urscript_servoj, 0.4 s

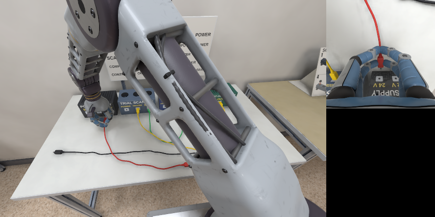R joints -40 44 88 1 49 -52, 753 410 901, -2 0 -100, -2 100 1, 0, tips 18 -5 146, 18 4 146, -18 12 145, -18 -13 144. Torso joints 416. Base. Head -7 43. Camera 292 180 1392, 72 -9 -68, -12 -99 0
servoj([-0.7065, 0.7652, 1.5368, 0.0229, 0.8524, -0.8999])
rq_move(255)
set_thumb([0.018, -0.005, 0.146])
set_index([0.018, 0.004, 0.146])
set_middle([-0.018, 0.012, 0.145])
set_ring([-0.018, -0.013, 0.144])
set_torso([0.416])
set_base([0.000, 0.000, 0.0000])
set_head([-0.1224, 0.7517])

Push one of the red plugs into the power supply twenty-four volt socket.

servoj([-0.6877, 0.8036, 1.5021, 0.0238, 0.8490, -0.8970])
set_thumb([0.018, 0.027, 0.124])
set_index([0.018, -0.036, 0.112])
set_middle([-0.018, -0.027, 0.118])
set_ring([-0.018, 0.026, 0.119])
set_head([-0.1234, 0.7514])
